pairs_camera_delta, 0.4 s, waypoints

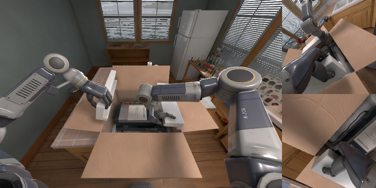R 159 149 524, 91 30 28, -41 69 60, 35, tips 15 14 124, 20 63 125, 3 64 125, -13 67 121, -28 83 110. L -196 61 469, -3 75 66, -100 -2 -2, 34, tips 15 -20 124, 21 -69 125, 4 -69 126, -13 -70 121, -28 -72 109. Base. Head 0 41. Camera 1671, 0 -75 -66

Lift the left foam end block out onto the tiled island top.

R: position x=+16 y=-51 z=-38 rotation rx=-0.1 ry=-16.9 rz=+19.4 grip=-15 thumb thumb_x=+3 thumb_y=+29 thumb_z=-7 index index_x=+0 index_y=-15 index_z=-5 middle middle_x=+1 middle_y=-10 middle_z=-4 ring ring_x=+0 ring_y=-2 ring_z=+0 little little_x=+0 little_y=+0 little_z=+0 | L: position x=+1 y=+0 z=-1 rotation rx=+0.1 ry=+0.0 rz=+0.0 grip=-14 thumb thumb_x=+0 thumb_y=-28 thumb_z=-8 index index_x=-1 index_y=+15 index_z=-4 middle middle_x=+0 middle_y=+7 middle_z=-2 ring ring_x=+0 ring_y=+3 ring_z=-1 little little_x=+1 little_y=+2 little_z=+0 | base forward=+0 left=+0 turn_left=+0.0 | head pan=+0.0 tilt=-0.1
